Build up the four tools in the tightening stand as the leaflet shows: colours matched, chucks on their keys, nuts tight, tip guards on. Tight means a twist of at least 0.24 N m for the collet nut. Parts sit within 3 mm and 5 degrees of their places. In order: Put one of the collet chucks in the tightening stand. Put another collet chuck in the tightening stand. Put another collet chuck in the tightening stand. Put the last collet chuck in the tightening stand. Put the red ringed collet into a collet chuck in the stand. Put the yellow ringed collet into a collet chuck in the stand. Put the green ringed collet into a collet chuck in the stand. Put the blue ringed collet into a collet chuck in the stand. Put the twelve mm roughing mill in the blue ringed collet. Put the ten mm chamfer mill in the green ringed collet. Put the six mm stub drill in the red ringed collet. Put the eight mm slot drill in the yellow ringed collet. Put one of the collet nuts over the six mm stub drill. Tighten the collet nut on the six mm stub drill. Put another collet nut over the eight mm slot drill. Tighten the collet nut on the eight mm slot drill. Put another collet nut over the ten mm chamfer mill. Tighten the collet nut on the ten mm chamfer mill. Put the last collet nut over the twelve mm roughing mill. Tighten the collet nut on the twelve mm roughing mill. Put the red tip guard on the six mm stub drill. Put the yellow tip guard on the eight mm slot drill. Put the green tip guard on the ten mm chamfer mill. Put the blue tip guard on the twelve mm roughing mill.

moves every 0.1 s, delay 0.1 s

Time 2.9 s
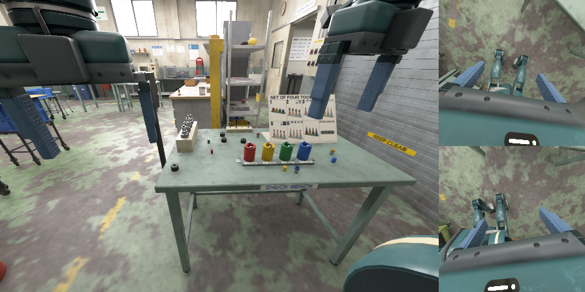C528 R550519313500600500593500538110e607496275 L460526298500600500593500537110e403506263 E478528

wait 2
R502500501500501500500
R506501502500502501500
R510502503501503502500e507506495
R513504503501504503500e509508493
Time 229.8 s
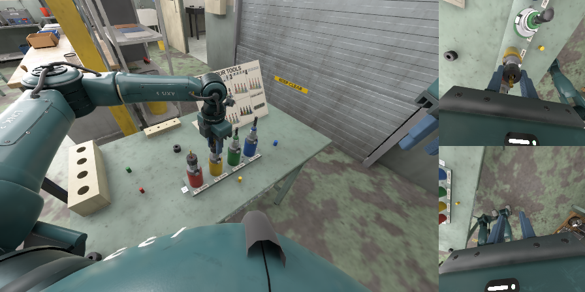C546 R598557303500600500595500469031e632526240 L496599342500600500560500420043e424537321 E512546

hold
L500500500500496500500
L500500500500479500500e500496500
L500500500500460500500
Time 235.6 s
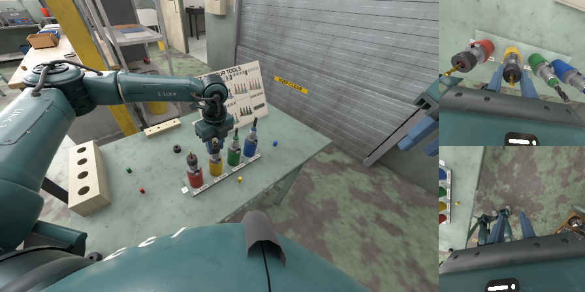C546 R598558303500600500595500469031e632526240 L496600342500600501591500540034e424536321 E512546

L499501502500556501500
L500501502500557501500
L500501501500556500500
L500501501500552500500
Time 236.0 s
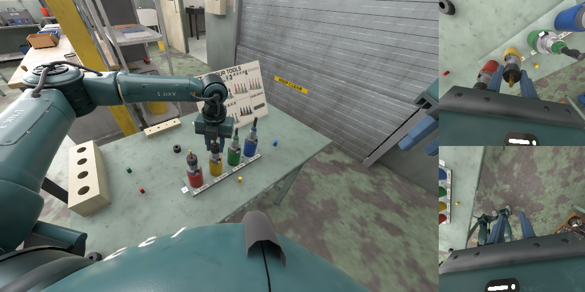C546 R598558303500600500595500469031e632526240 L496600342500600500587500451034e424537321 E512546

L500500501500544500515
L500500501500527500508
hold
hold
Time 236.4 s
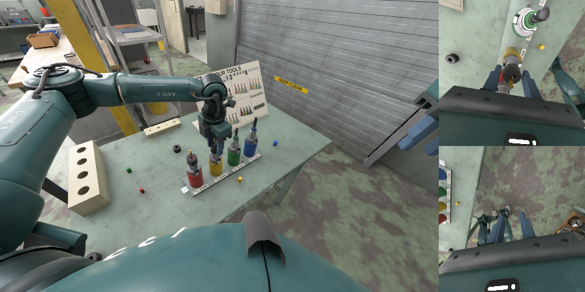C546 R598558303500600499595500469031e632526240 L496600342500600500559500419042e424537321 E512546

L500500500500496500500
L500500500500479500500e501496500
L500501500500460500500
L500500500500449500500
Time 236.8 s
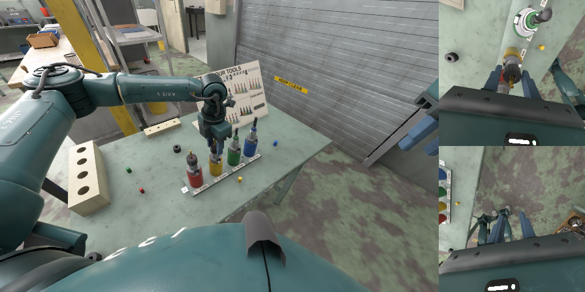C546 R598557303500600499595500469031e632526240 L496599342500600500574500433042e424536321 E512546

L500499500500445500500
L500499500500444500500
L500500500500443500500
L500500500500443500500
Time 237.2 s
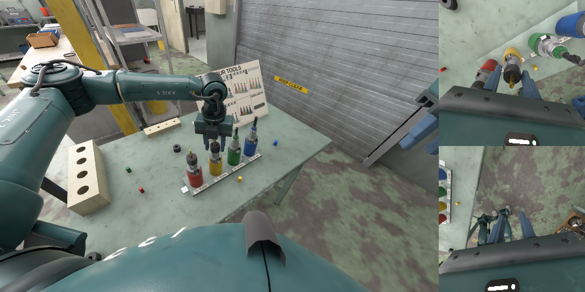C546 R598557303500600500595500469031e632526240 L495599342500600500600500507042e424536321 E512546

L500500500500444500500e501496500
L500500500500444500500
L500500500500444501500
L499501499500443501500
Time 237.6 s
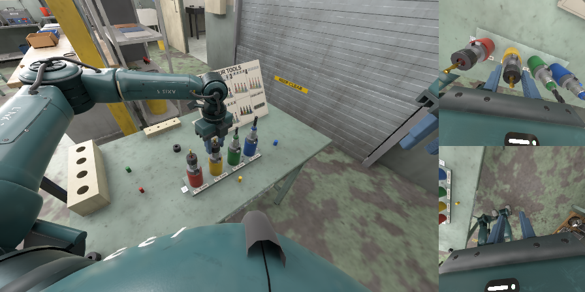C546 R598557303500600499595500469031e632526240 L495599342499600500553501585042e425535321 E512546

L500501499501443500500
L500500500501444500500
L500500500500444500500
L500500500500444500500e500497500
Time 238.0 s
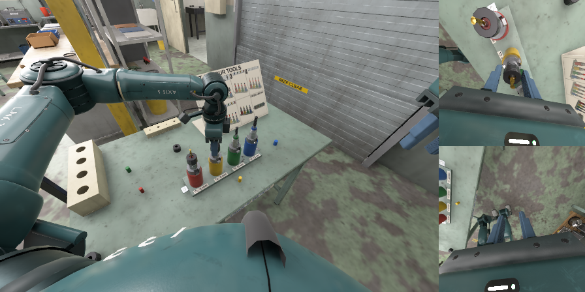C546 R598557303500600500595500469031e632526240 L496599341499600500473500596042e425535321 E512546

L501500500500443500500e501496500
L501500500501443500500e501497500
L500501500501444500500e500499500
L500499500500444500500e500498500
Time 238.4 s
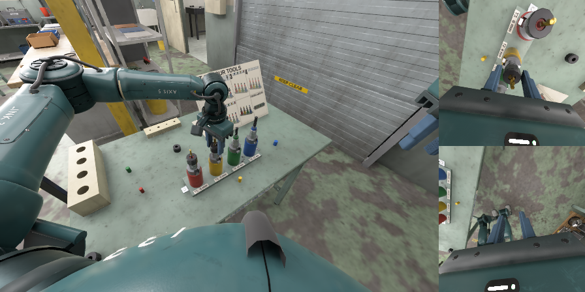C546 R598557303500600499595500469031e632525240 L496599341499600500415499553042e425534321 E512546

L500500500500443500500
L500500500500443500500
L500500500500444500500
L500500500500444500500
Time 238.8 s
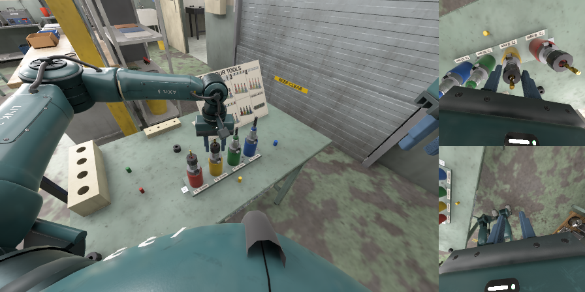C546 R598558303500600499595500469031e632526240 L496600341500600499404500473042e425534321 E512546

L500500500500445500500
L500500500500452500500e501496500
L500500500500462500500
L500500500500478501500
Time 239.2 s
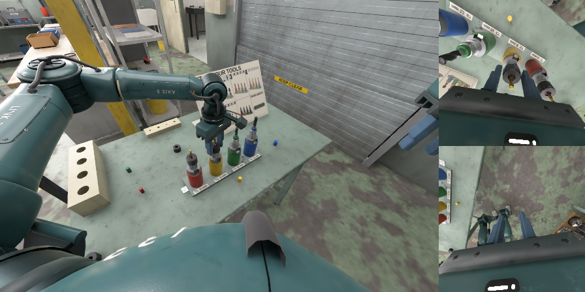C546 R598558303500600500595500469031e632526240 L497600342500600499453500412042e425533321 E512546

L500500500500492500500
L500500500
L500500500500500500484
hold
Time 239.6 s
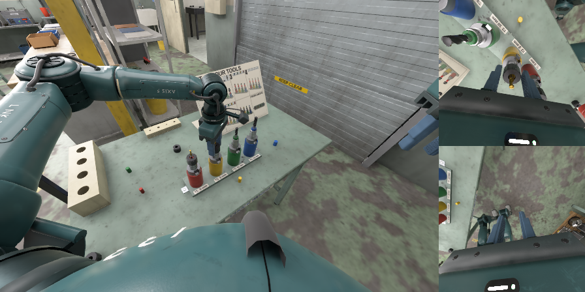C546 R598558303500600500595500469031e632526240 L496600342500600500460500409041e425533321 E512546

hold
hold
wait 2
L500500500500518500490
L500501500500538500500
